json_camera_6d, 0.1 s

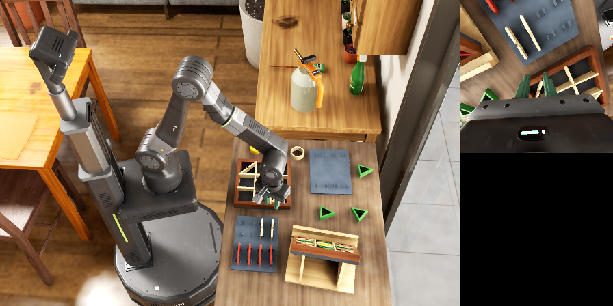R 147 175 1685, 6 60 80, -85 -38 35, 26. Base. Camera 2343, -6 -60 -79
{"arm": {"position": [0.147, 0.175, 1.685], "rotation": [-0.518, 0.703, -0.487, -0.853, -0.384, 0.354], "gripper": 0.026}, "base": [0.000, 0.000, 0.000]}

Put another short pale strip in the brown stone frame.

{"arm": {"position": [0.132, 0.195, 1.670], "rotation": [-0.370, 0.753, -0.543, -0.927, -0.264, 0.265], "gripper": 0.026}, "base": [0.000, 0.000, 0.000]}
